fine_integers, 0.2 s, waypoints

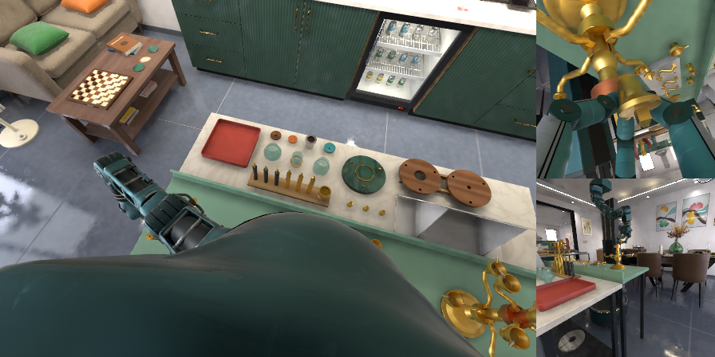R 219 381 990, -5 -65 -75, 51 -67 54, 10, tips 0 -10 152, 7 4 153, -19 11 154. Base. Camera 91 18 1719, 44 13 -89, 28 -96 0
21900,38090,99015,23666,6267,-3021,963,0,-969,15173,717,414,15347,-1851,1069,15395,0,0,0

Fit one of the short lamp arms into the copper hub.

21834,37985,98800,23682,6270,-3010,0,0,-698,15034,455,294,15225,-1674,940,15334,-2,0,2
